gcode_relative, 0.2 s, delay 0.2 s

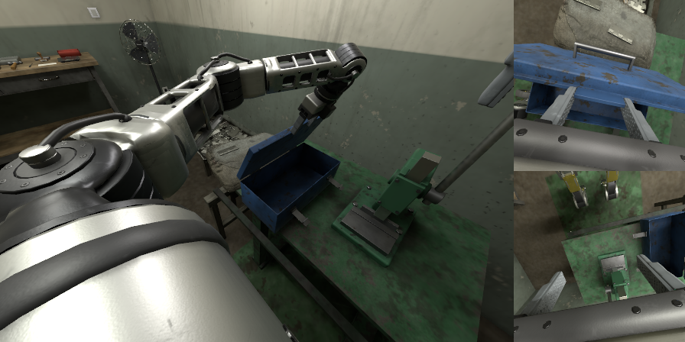R 340 -22 566, 0 0 -100, 0 100 0, 110. L 549 342 333, 0 40 -91, 100 0 0, 70. Camera 95 61 614, 49 54 -69, 74 -67 0

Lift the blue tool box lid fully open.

T2 G91 G1 X-0.6 Y38.4 Z5.3 A1.4 B0.0 C-0.1 S63.8
